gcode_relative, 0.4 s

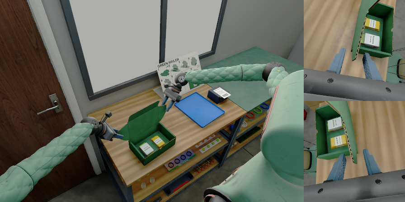R 742 -172 177, -8 64 -77, 100 8 -4, 40. L 716 167 176, 2 -65 -76, -100 -8 4, 40. Base. Camera 50 389 1022, 62 -41 -66, -56 -83 0

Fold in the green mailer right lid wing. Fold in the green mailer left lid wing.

T1 G91 G1 X0.8 Y-0.1 Z-0.1 A0.0 B0.0 C0.0 S0.0
T2 G91 G1 X0.0 Y0.3 Z-0.6 A0.0 B0.0 C0.0 S0.4
